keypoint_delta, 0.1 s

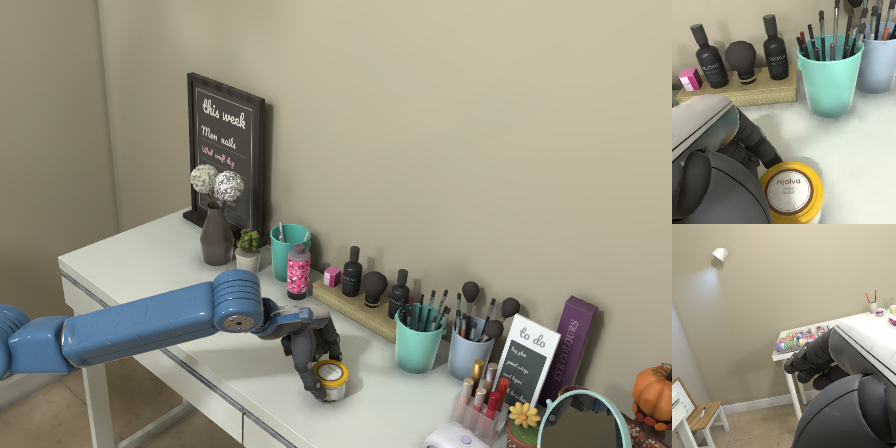R -606 620 435, 79 55 28, 49 -30 -82, 136, tips 21 -15 175, 30 148 177, 6 149 178, -18 150 173, -40 147 146. L 48 845 943, 40 90 -16, -37 0 -93, 35, tips 22 -27 176, 21 -105 178, 9 -61 96, -14 -57 86, -30 -57 77. Camera 883, 4 48 88, 100 -8 0

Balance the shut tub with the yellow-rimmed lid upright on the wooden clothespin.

R500500500500500500500500500 L500500500505500514495500486t501485498i502515498m500500496r499499496l500499498
